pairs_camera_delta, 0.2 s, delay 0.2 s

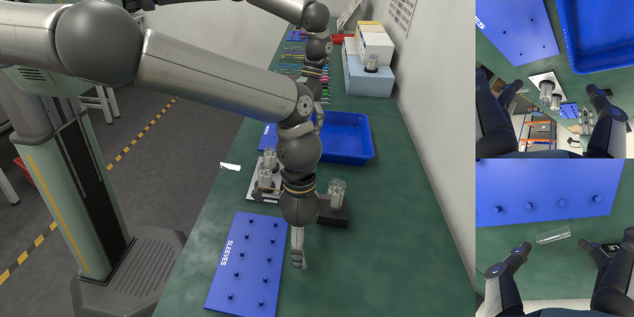R 133 177 647, 12 83 55, 26 -56 79, 77, tips 0 -49 145, 23 103 129, 0 46 146, -23 102 129. L 182 -98 927, -20 93 30, 80 33 -50, 105, tips 0 62 145, 23 -102 129, 0 -61 147, -23 -102 129. Base. Camera 568, -3 -81 -58

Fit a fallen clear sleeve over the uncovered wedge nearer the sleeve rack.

R: position x=-1 y=+3 z=-3 rotation rx=+0.6 ry=-11.4 rz=-7.5 grip=-1 thumb thumb_x=+0 thumb_y=+0 thumb_z=+0 index index_x=+0 index_y=+0 index_z=+1 middle middle_x=+0 middle_y=+0 middle_z=+0 ring ring_x=+0 ring_y=+0 ring_z=+0 | L: position x=+0 y=-1 z=+0 grip=+1 thumb thumb_x=+0 thumb_y=+0 thumb_z=+0 index index_x=+0 index_y=+0 index_z=+0 middle middle_x=+0 middle_y=-1 middle_z=+0 ring ring_x=+0 ring_y=+0 ring_z=+0 | base forward=+0 left=+0 turn_left=+0.0
